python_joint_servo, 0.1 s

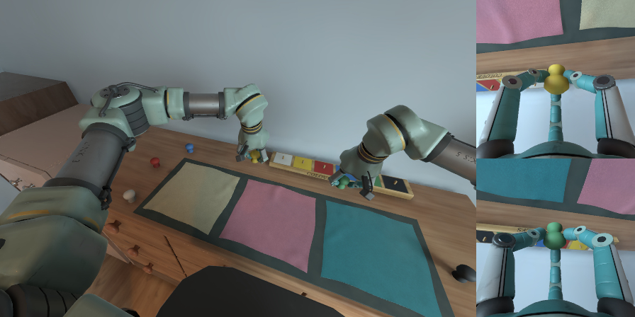R joints 88 33 -81 101 -141 106 145, 580 -138 990, 34 5 -94, 34 92 17, 31, tips 0 -25 145, 20 11 144, -20 11 144. L joints 98 33 -97 96 -127 90 151, 602 142 990, 34 -5 -94, -35 92 -17, 23, tips 0 22 145, 17 -9 144, -15 -8 144. Torso joints 360. Base. Head 20 40. Camera 107 27 1403, 71 26 -65, 34 -94 0
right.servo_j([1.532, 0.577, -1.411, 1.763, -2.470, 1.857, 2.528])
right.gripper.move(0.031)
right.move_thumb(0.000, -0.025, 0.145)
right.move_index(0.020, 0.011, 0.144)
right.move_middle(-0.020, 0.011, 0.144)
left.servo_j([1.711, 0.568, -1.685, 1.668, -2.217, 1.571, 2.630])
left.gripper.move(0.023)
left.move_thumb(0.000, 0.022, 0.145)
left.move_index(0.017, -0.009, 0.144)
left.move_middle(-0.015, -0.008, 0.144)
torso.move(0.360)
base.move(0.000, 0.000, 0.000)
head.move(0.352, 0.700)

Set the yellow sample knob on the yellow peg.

right.servo_j([1.534, 0.574, -1.411, 1.762, -2.470, 1.859, 2.529])
right.gripper.move(0.016)
right.move_thumb(0.000, -0.014, 0.140)
right.move_index(0.006, 0.002, 0.137)
right.move_middle(-0.007, 0.003, 0.137)
left.servo_j([1.710, 0.570, -1.685, 1.669, -2.217, 1.570, 2.629])
left.gripper.move(0.007)
left.move_thumb(0.000, 0.015, 0.143)
left.move_index(0.009, -0.002, 0.140)
left.move_middle(-0.009, -0.004, 0.141)
base.move(0.000, -0.048, 0.000)
